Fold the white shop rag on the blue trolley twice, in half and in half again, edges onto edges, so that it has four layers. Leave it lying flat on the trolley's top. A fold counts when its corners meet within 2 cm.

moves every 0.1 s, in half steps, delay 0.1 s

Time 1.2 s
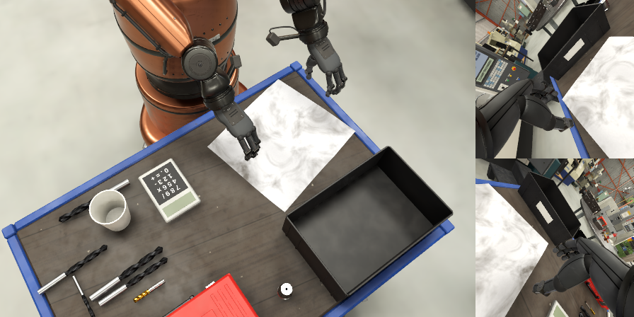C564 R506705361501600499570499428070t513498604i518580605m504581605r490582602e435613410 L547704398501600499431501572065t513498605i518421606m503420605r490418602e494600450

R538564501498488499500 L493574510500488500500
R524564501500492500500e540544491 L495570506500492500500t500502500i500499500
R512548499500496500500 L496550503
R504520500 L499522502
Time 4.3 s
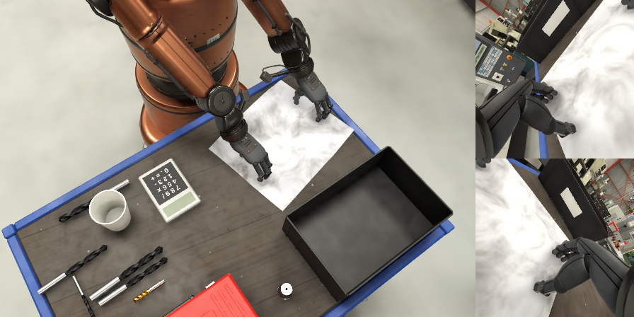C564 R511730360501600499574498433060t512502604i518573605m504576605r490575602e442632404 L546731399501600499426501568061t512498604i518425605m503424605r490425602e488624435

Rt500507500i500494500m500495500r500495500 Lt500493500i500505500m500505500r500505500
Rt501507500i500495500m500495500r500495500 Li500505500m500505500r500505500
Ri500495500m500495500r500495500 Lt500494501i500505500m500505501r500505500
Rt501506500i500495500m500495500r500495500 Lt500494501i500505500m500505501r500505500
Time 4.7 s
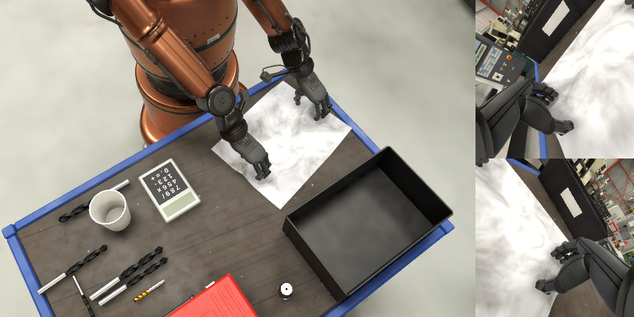C564 R511730360501600499574498433049t512507604i518566605m504571605r490569602e442632404 L546731399501600499426501568050t512493604i518431605m503430605r490431602e488624435

Rt500506500i500495500m500495500r500495500 Li500505500m500505500r500505500
R500504500t500506500i500496500m500495500r500495500 Li500505500m500505500r500505500
Ri500496500m500495500r500495500 L500504500i500505500m500505500r500505500
Rt500505500i500496500m500495500r500495500 Lt501496500i500505500m500505500r500505500
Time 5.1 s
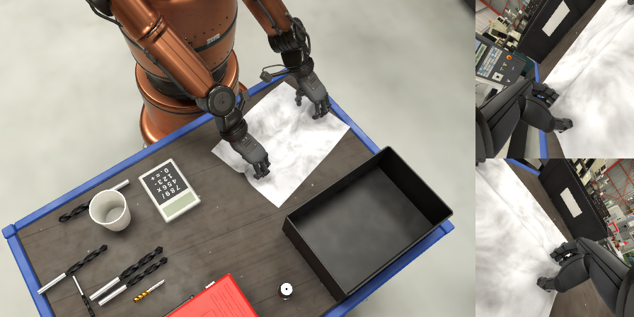C564 R511730360501600499574498433039t512511604i518561605m504565605r490563602e442632404 L546730399501600499426501568042t512490605i518437605m504435605r490437602e488623435

Ri500496500m500496500r500495500 Li500505500m500505500r500505500
Rt500505500i500496500m500496500r500495500 Lt501495500i500505500m500505500r500505500
Ri500496500m500496500r500495500 Lt501495500i500505500m500505500r500505500
Rt501504500i500496500m500496500r500495500 Lt500494500i500505500m500505500r500505500
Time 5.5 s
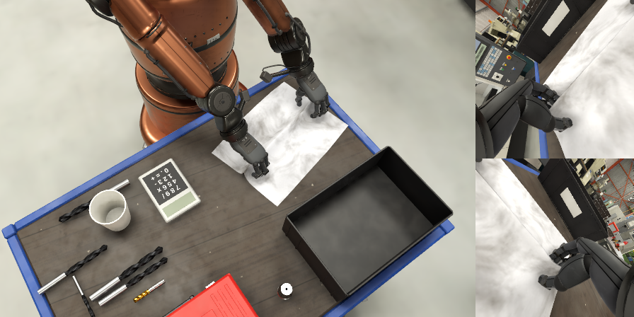C564 R511730360501600499574498433031t512514604i517557605m504560605r490557602e442632404 L546730399501600499426501568034t512488605i518443605m504441605r490443602e488623435

Rt501505500i500496500m500496500r500495500 Lt500493500i500506500m500505500r500505500
Ri500496500m500496500r500495500 Li500506500m500505500r500505500
R502502501t500504500i500496500m500496500r500495500 L502502501t501493500i500506500m500505500r500505500
Rt500504500i500496500m500496500r500495500 Lt501492500i500506500m500505500r500505500
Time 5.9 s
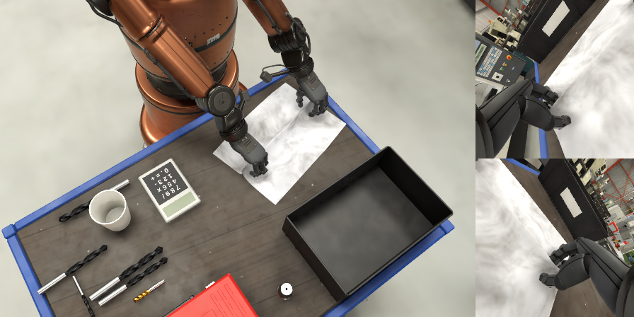C564 R511730360501600499574498433023t512518604i517552605m504555605r490551602e442632404 L546730399501600499426501568023t512484605i518449606m504447605r490449602e488623435

R501500498t500504500i500496500m500496500r500495500 L500500500t501492500i500506500m500505500r500505500
Rt501505500i500496500m499496500r500494500 Lt500492500i500506500m500505500r500505500e487508498
Ri500496500m499496500r500494500 Lt500492499i500507499m500505500r500505500
Rt500505500i500496500m500496500r500494500 Lt500493499i500507498m500505500r500505500
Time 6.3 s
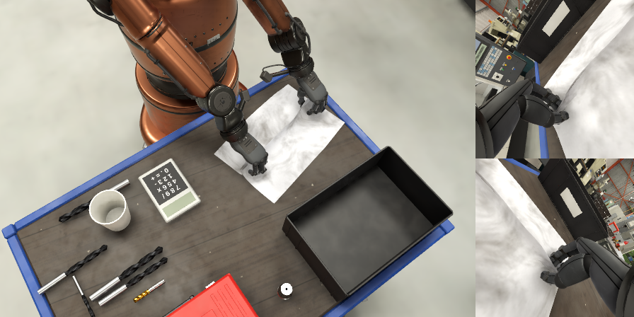C564 R511730360501600499574498433014t513522604i517547605m503550605r490545603e443632404 L546730398501600499426501568008t513475605i518455606m504453606r490455602e487624435

Rt500505500i500496500m500495500r500494500 Lt500493499m500505499r500505500
Ri500496500m500495500 Lt500494500m500506500r500505500
Rt500505500i500496499m500495500 Lt500495500m500505500
Rt500505500i500495499m500495500r500499499 Lt500494498i499502499m500502499
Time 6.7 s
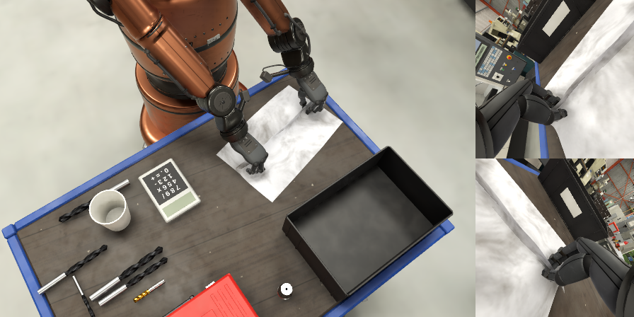C564 R511730360501600499574498433005t513526604i518543605m503544605r489539603e443632404 L546730398501600499426501568002t512472605i518458605m503458606r489461603e487624435

R499500502t500505500m500495500 Lt502477491i498513495m500507496
R499498502t500507500m500496500 Lt505463481i497521489m501511493
R500500500t500505499i500498499m500499499 Lt506458474i497525485m502513492
Rt502522492i499488495m501493496
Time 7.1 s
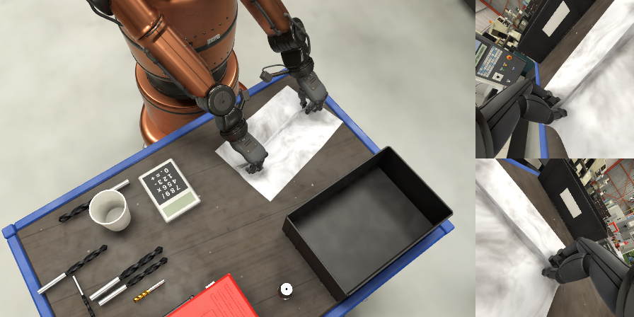C564 R511730360501600499574498433001t513527606i518542605m503541606r489539602e442632404 L546730398501600499426501568000t512471605i518459605m503458606r490462603e486624435

Rt504536481i497480489m502488493
Rt506543474i496476486m502486492
Li497525485
Rm502486492
R500500500 L502498501
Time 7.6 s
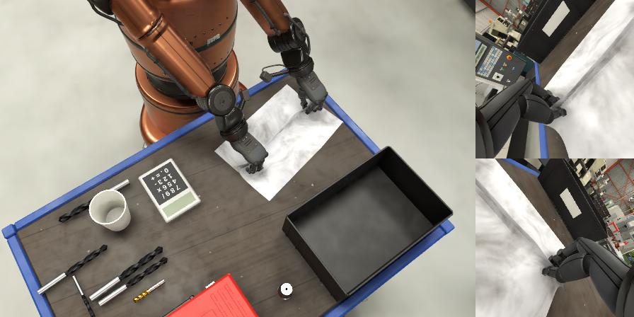C564 R511730360501600499574498433000t513528605i518541605m503540606r489539602e443632404 L546730399501600499426501568000t512470605i518458605m502458606r490462603e486624435

R498482499 L503480499
R499460497498502499500i496475485 L502458496499500497500
R502442496497502496500t506542474m502485491 L502442492497502496500
R501440494496504496500 L505438489496504496500
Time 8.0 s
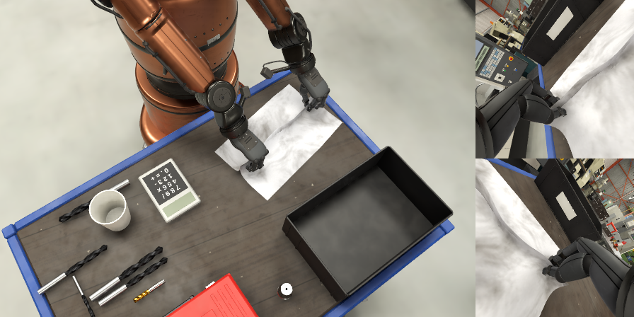C564 R511723359502600498573497432000t513529605i518541605m503541606r489539602e443626406 L547723398502600498427503568000t512470605i518458605m502458606r490462603e486618438

R502440487494506495500 L512438481494506495500
R503442486491508491500 L513440473491508491500
R504446482490512488500 L518444464488512488500
R503450475487514487500 L521448457487514487500
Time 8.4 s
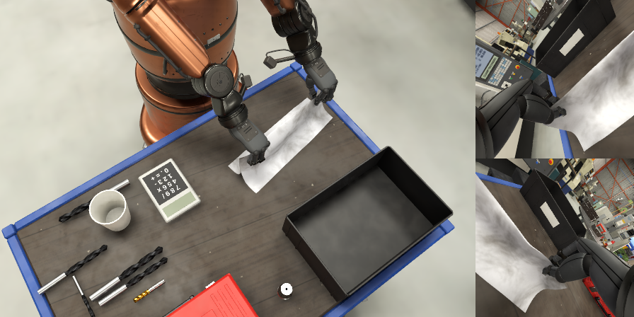C564 R512710356508599492568488428000t513529605i518541605m503541606r489539602e437620407 L550710392508599491432512572000t512470605i518458605m502458606r490462603e486611441

R504458473483516485500 L526458452484516488500
R505464471480516486500 L527466451482516487500
R508474470482516487500 L527474449480516486500e495532482
R507480472482516487500 L525478450482516487500e496538480
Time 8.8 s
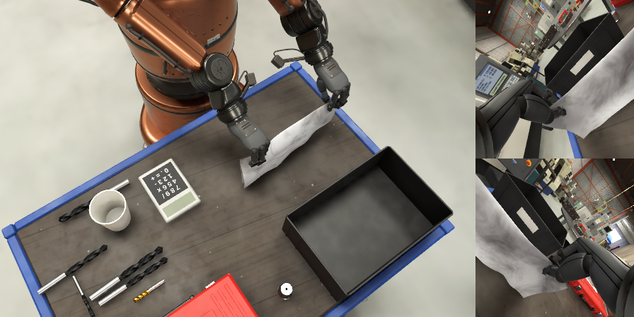C564 R513703349516596478558472423000t513529605i518541605m503541606r489539602e432623404 L556702381516596477442528577000t512470605i518459605m502458606r490462602e486615440

R504488482487510489500 L516488468488510492500e500526487
R501494494 L507496490496504496500e503510495
L500498500e501502498
hold
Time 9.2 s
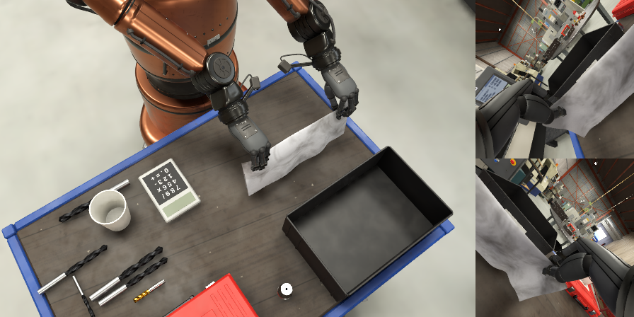C564 R514701347519594472553466422000t513529605i518541605m503541606r489539602e430625403 L558701377519594472447534578000t512470605i518459605m502458606r490462602e487618438

hold
hold
hold
R490516515495500497500 L490516515495500497500
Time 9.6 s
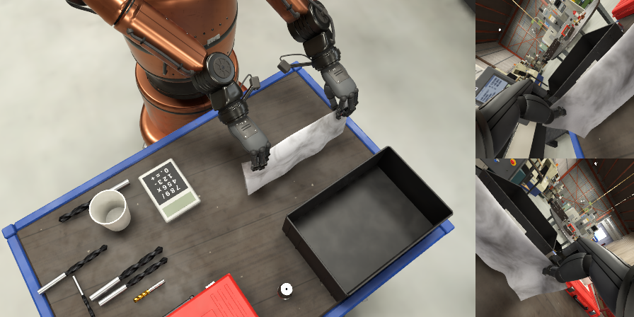C564 R514701347519594472553466422000t513529605i518541605m503541606r489539602e430625403 L558701376519594472447534578000t512470605i518459605m502458606r490462602e486618438

R481530531489500495500 L481530531489500495500
R473530542490500493500 L473528542490500493500
R470520548492500494500 L470520548492500494500
R468514551494500495500e464512491 L468516551494500495500e450528502
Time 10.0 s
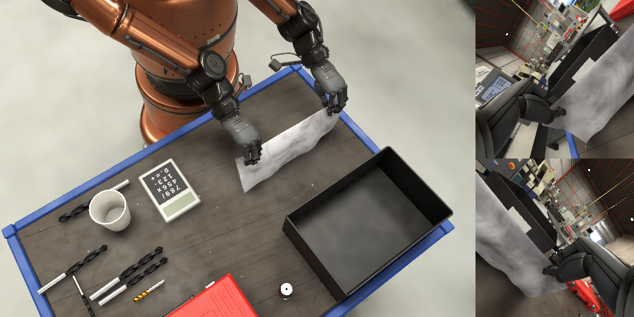C564 R509706354523591465551458425000t513529605i518541605m503540606r489539602e424629400 L553706384523591466449542575000t512470605i518459605m502458606r490462602e477625436

R468514551494500495500 L466514550493500496500e452528503
R466518550494500495500 L465516549491500496500
R468522551492500494500 L466522550492500494500
R469530549488500492500 L470530548488500492500
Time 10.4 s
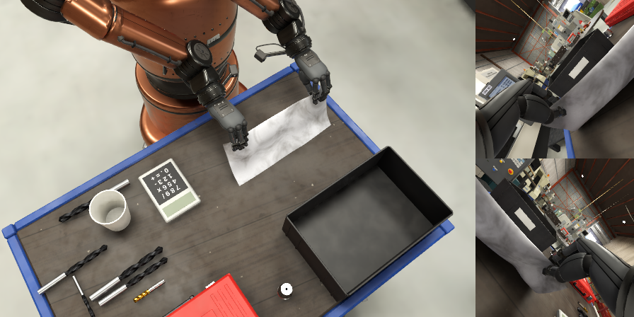C564 R502710365527588460549452427000t513529605i518541605m503540606r489539602e418632399 L546710395527588460451548573000t512470605i518459605m502458606r490462602e467632437

R471538546485500490500 L472538544487500491500
R474548539483500489500 L474548539483500489500
R478552536483498489500 L477554533481500488500e468596502
R480552532484498488500 L480554532483500489500
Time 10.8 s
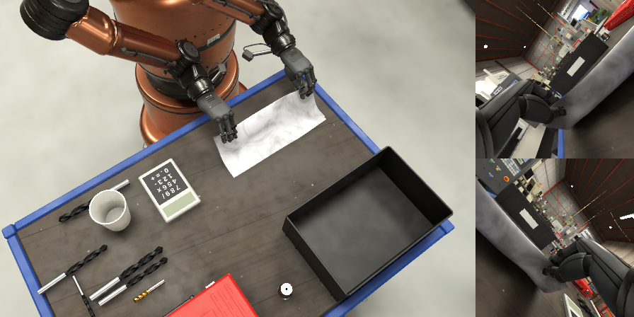C564 R496720373533580451545440434000t513529605i518540605m503540606r489539602e416644396 L540720403534580450455560566000t512470605i518459605m502458606r490462602e460648437

R481548531487500489500 L481548531487502491500
R481538531490500493500e495556497 L482538531492500494500e512530495
R483524530495500497500e493542501 L481526529496500496500
R489512517e496518500 L489512517
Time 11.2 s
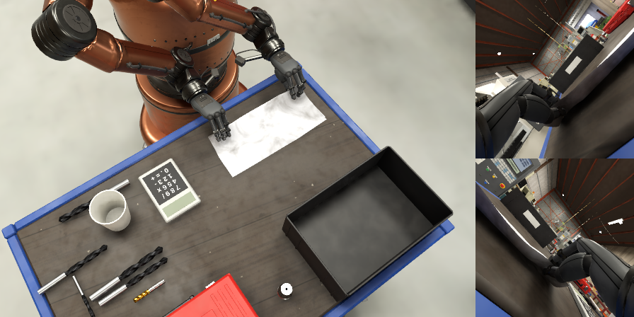C564 R492727379538574445542433438000t513529605i518540605m503540606r489539602e415656396 L536727409538574445458567562000t512470605i518459605m502458606r490462602e459658437

R495504506
Rt506543474 L499500502
hold
hold
hold
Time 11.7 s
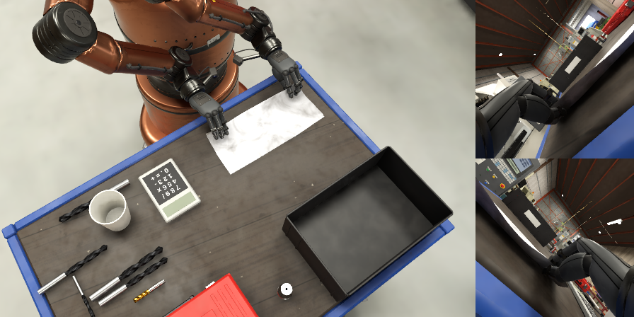C564 R491728380537575445542433438000t513529605i518541605m503540606r489539602e415657396 L536728410538574445459567562000t512470605i518459605m502458606r490462602e459659437

Rt506541476i496477486m502486491
Rt503528487i498489494m501496496r500506501
Rt500505497i500508500m500512500r499514501
Rt499491500i499517501m500516499r499519500
Rt500488500i498517500m501514499r500514499
Ri498514500m501511499r501508499
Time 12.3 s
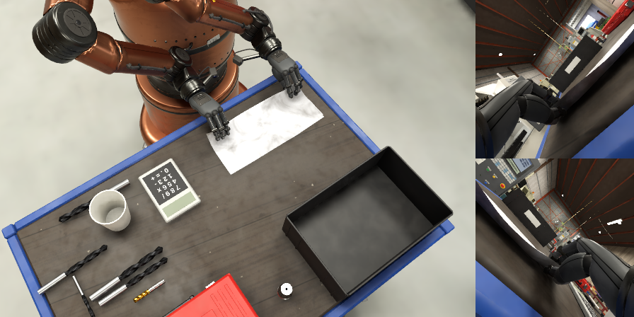C564 R491728380537575445542433438011t512528604i519551606m503552606r488554603e415657396 L536728410538574445459567562000t512470605i518459605m502458606r490462602e459659437

Rt500494500i499506500m500505500r501504499
Ri500501500r501502500
Rt500497500
Rt500496501
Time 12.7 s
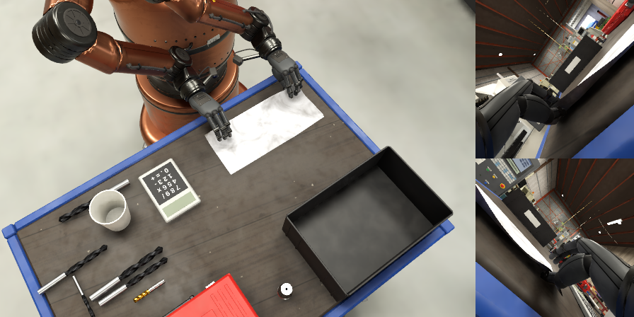C564 R491728380537575445542433438026t513521604i518560605m503560605r490560602e415657396 L536728410538574445459567562000t512470605i518459605m502458606r490462602e459659437

R497500505
R489498517502500501500t500496501
R480492526504500504500
R474480530508500506500t500495500
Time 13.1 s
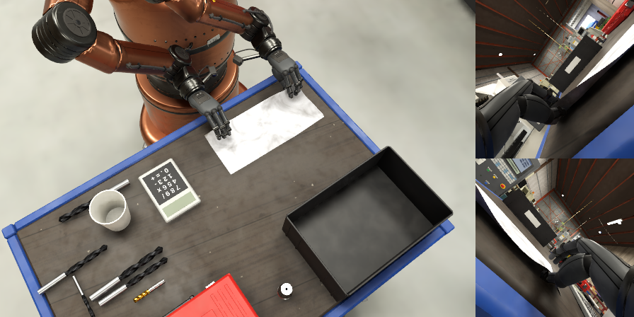C564 R490728382537575446542434438027t513520605i518559605m503560605r490560602e414656396 L536728410538574445459567562000t512470605i518459605m502458606r490462602e459659437

R476474526510500507500t500498500 Le512492495
R486484515t500501500 Le535476484
L500500500499500502500e549464477
Rt500502500 Le561460476
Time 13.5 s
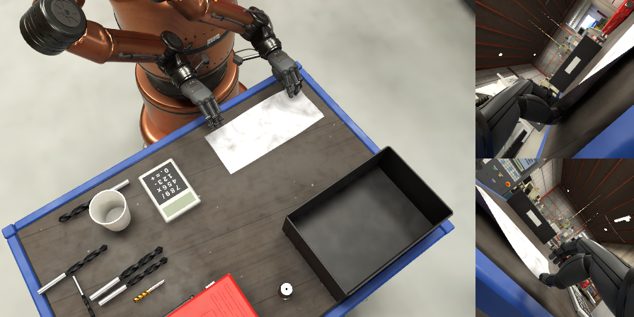C564 R486724387534579450545439435029t513518605i518559605m503560605r490560602e411651396 L536728410538574444459567562000t512470605i518459605m502458606r490462602e465655434

R498494499502500501500 L498498499501500498500e561462481
R491470496512500508500 L496492498508500488500e521470495
R480444490520498514500 L494482495516500477500
R462438477522490515500 L489478495519502469500
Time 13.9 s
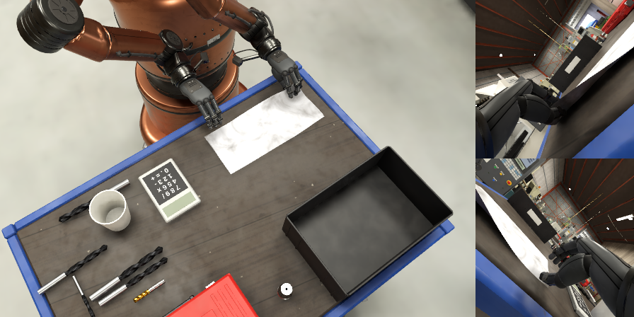C564 R484720386531583454547445431028t513519605i518559605m503560605r490560602e408640397 L535727410542574448462567564000t512470605i518459605m502458606r490462602e470648433

R449446459520482514500e422384544 L487478494519502469500
R441452448518476513500e417398555 L488480492519500469500
R434458443516474512500e424418559 L487480491519500469500
R433462442513474511500e431442553 L487480491518500469500
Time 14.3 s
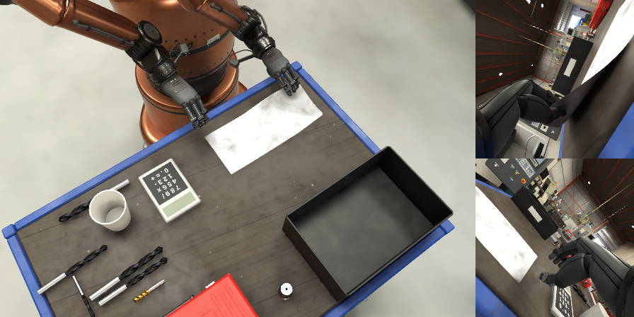C564 R473709378527592470562460432028t513519605i518559605m503560605r490560602e392618408 L533723408558570458478563574000t512470605i518459605m502458606r490462602e460645437

R433468442512472512500e433468545 L487482491518500469500
R431472441512472512500 L485482490519500469500
R431474441510472512500 L485484490519500469500
R430474443507472512500 L485484490518502469500
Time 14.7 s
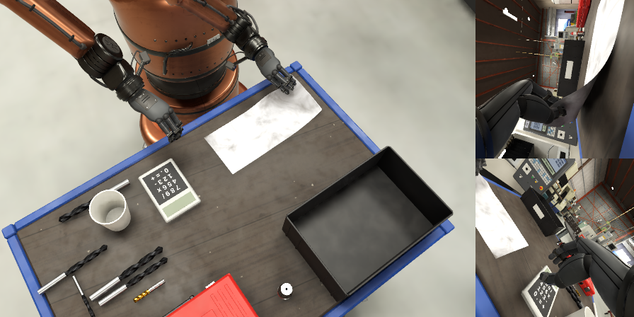C564 R459702365524596483577471444028t513519605i518559605m503560605r490560602e377616416 L531718407573560467492556583000t512470605i518459605m502458606r490462602e451644442

R429474440507472512500 L483484489518502469500
R431474441507472512500 L483484489518502469500
R437478447506474510500 L483484489519502469500e477500520
R461486470504482506500 L483484489519502469500e480494517
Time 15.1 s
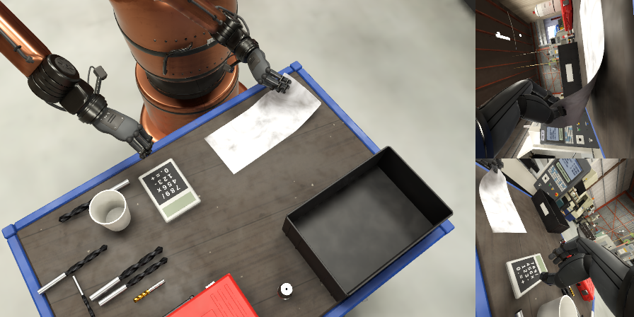C564 R444696352518598491590480460028t513519605i518559605m503560605r490560602e366628417 L528715404585545473505544590000t512470605i518459605m502458606r490462602e443644447

R487496491 L483486489517502470500e474502521
L489490495512502481500
L496496498
L500500500500500500500
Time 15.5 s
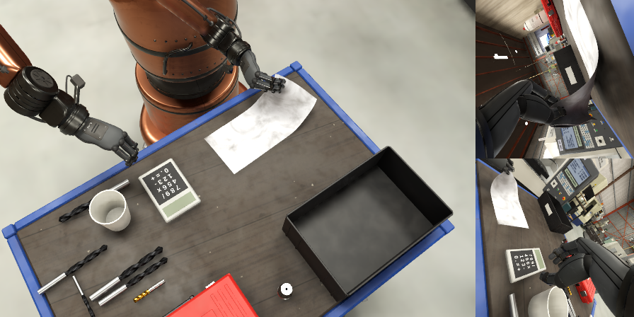C564 R440695350516598493592482465028t513519605i518559605m503560605r490560602e365630417 L525712403591533476512533594000t512470605i518459605m502458606r490462602e440645450

hold
hold
hold
hold
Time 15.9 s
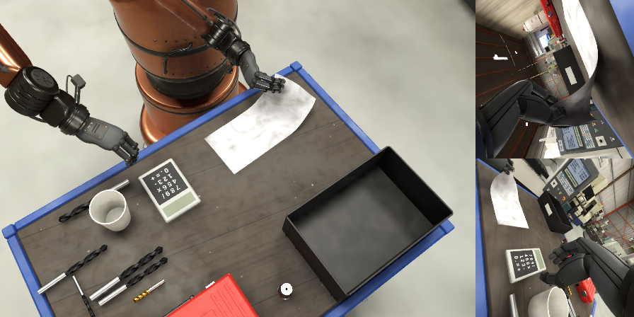C564 R441696350516598493592482465028t513519605i518559605m503560605r490560602e366630417 L525712403591533476512533594000t512470605i518459605m502458606r490462602e440645450

L489496495502510487500
L478492489505518476500
L473490487508522470500
L472492484508524470500e488526510
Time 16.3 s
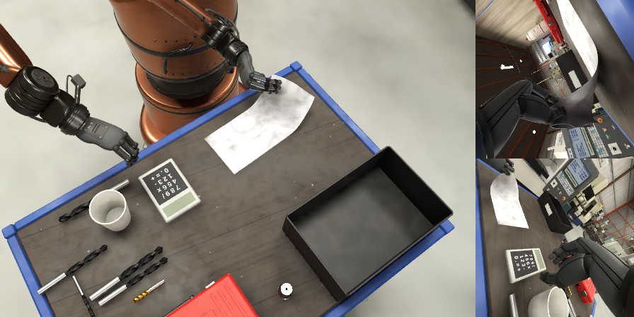C564 R441696350516598493592482465028t513519605i518559605m503560605r490560602e366630417 L521710401592521467526527593000t512470605i518459605m502458606r490462602e437650453

L472494484509524473500e500512500
L472494484511524474500e496512504
L470494483512526475500e500504500
L467496481512526475500e501500498
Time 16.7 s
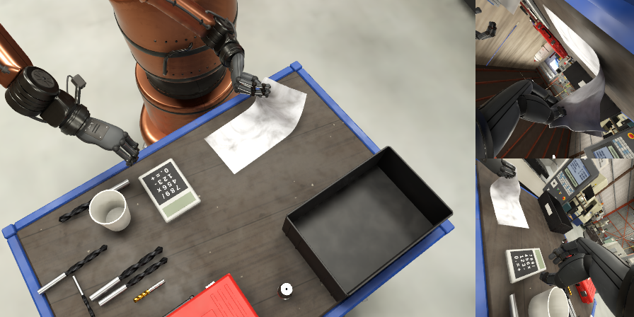C564 R441695350516598493592482465028t513519605i518559605m503560605r490560602e366630417 L515709396587506452547512587000t512470605i518459605m502458606r490462602e436652454

L463504475514526476500e501500498
L459510471516526477500e504496496
L459514471517526479500e504498496
L461520470519526480500
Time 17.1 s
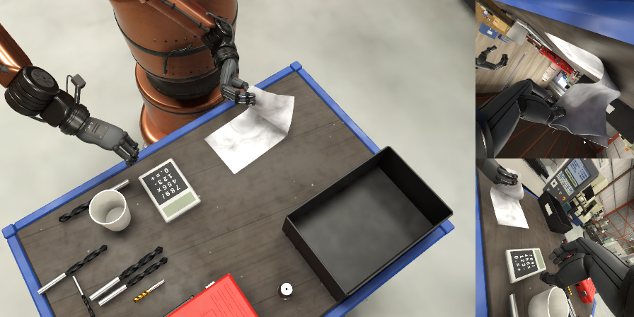C564 R441696350516598494592482465028t513519605i518559605m503560605r490560602e366630417 L506710390577499436564493577000t512470605i518459605m502458606r490462602e437652453

L467524472520526478500
L473528478521524479500e505512494
L478526482522524482500e514496485
L484524488522524482500e511496487
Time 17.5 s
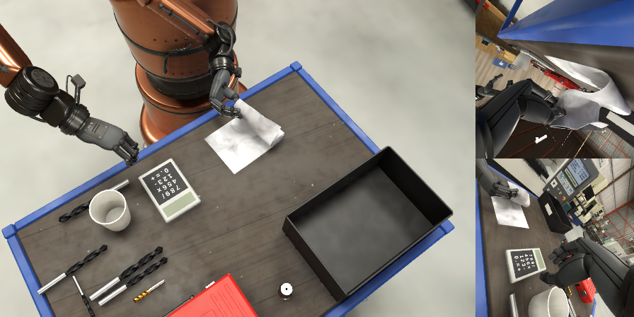C564 R441696350516598493592482465028t513519605i518559605m503560605r490560602e365630416 L499716384564499423574472561000t512470605i518459605m502458606r490462602e437654452

L487520489524524483500
Re500502500 L490518493526524484500e512488488
L494512495526522484500e523472480
L496508496526522484500
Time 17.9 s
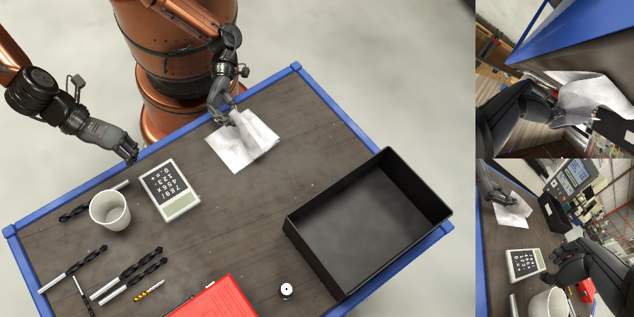C564 R441696350516598493592482465028t513519605i518559605m503560605r490560602e365630417 L496720382550507413578453541000t512470605i518459605m502458606r490462602e440651450

L497506496527522486500
L496504498529520487500
L498504499529518486500
L498502499529518486500
